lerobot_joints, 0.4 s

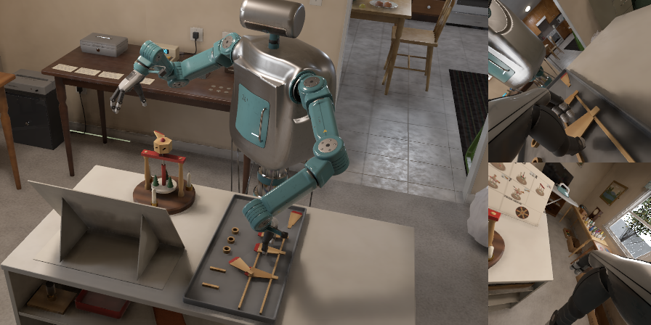R joints 41 44 -16 121 43 -101 33, 485 -295 230, 0 0 -100, 100 0 0, 96, tips 15 -12 123, 21 106 124, 4 106 125. L joints 73 64 -94 71 114 -92 -140, 355 442 34, -1 0 -100, 79 61 -1, 42, tips 15 -18 124, 21 -75 125, 4 -75 125. Torso joints 355. Base. Camera 1205 1465 1157, -50 -69 -53, -83 56 6
{"right_j1.pos": 41.4, "right_j2.pos": 44.0, "right_j3.pos": -16.1, "right_j4.pos": 121.3, "right_j5.pos": 42.6, "right_j6.pos": -101.4, "right_j7.pos": 32.8, "right_grip.pos": 100, "right_thumb_x.pos": 15.0, "right_thumb_y.pos": -11.9, "right_thumb_z.pos": 123.1, "right_index_x.pos": 21.2, "right_index_y.pos": 105.6, "right_index_z.pos": 124.3, "right_middle_x.pos": 4.0, "right_middle_y.pos": 106.2, "right_middle_z.pos": 125.3, "left_j1.pos": 72.5, "left_j2.pos": 64.3, "left_j3.pos": -93.9, "left_j4.pos": 71.2, "left_j5.pos": 113.9, "left_j6.pos": -91.8, "left_j7.pos": -140.2, "left_grip.pos": 44, "left_thumb_x.pos": 14.8, "left_thumb_y.pos": -18.4, "left_thumb_z.pos": 124.4, "left_index_x.pos": 21.0, "left_index_y.pos": -75.4, "left_index_z.pos": 125.1, "left_middle_x.pos": 4.1, "left_middle_y.pos": -75.2, "left_middle_z.pos": 125.2, "t1.pos": 355.2, "forward.pos": 0.0, "left.pos": 0.0, "turn_left.pos": 0.0}

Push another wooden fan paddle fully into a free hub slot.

{"right_j1.pos": 41.4, "right_j2.pos": 44.0, "right_j3.pos": -16.1, "right_j4.pos": 121.3, "right_j5.pos": 42.6, "right_j6.pos": -101.4, "right_j7.pos": 32.8, "right_grip.pos": 100, "right_thumb_x.pos": 15.0, "right_thumb_y.pos": -11.9, "right_thumb_z.pos": 123.1, "right_index_x.pos": 21.2, "right_index_y.pos": 105.6, "right_index_z.pos": 124.3, "right_middle_x.pos": 4.0, "right_middle_y.pos": 106.1, "right_middle_z.pos": 125.3, "left_j1.pos": 71.0, "left_j2.pos": 63.1, "left_j3.pos": -93.9, "left_j4.pos": 69.3, "left_j5.pos": 113.8, "left_j6.pos": -90.5, "left_j7.pos": -141.4, "left_grip.pos": 43, "left_thumb_x.pos": 14.8, "left_thumb_y.pos": -20.2, "left_thumb_z.pos": 124.4, "left_index_x.pos": 21.0, "left_index_y.pos": -74.5, "left_index_z.pos": 125.1, "left_middle_x.pos": 4.1, "left_middle_y.pos": -73.7, "left_middle_z.pos": 125.2, "t1.pos": 355.2, "forward.pos": 0.1, "left.pos": 0.0, "turn_left.pos": 0.0}
